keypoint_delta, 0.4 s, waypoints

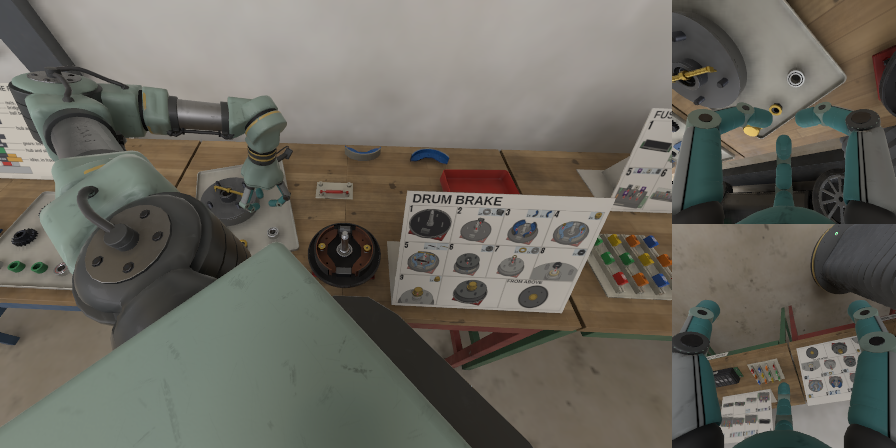R 523 219 -147, 0 100 0, -67 0 74, 142, tips 0 -82 147, 71 41 147, -71 41 147. L -191 536 454, -20 98 -5, 98 20 -7, 28, tips 0 22 133, 19 -11 133, -19 -11 133. Base. Head 48 54. Camera 678, 0 81 59, 100 0 0

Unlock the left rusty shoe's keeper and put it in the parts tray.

R500500500 L524498471520498517536508472t500500500i500500500m501501500 B500500500
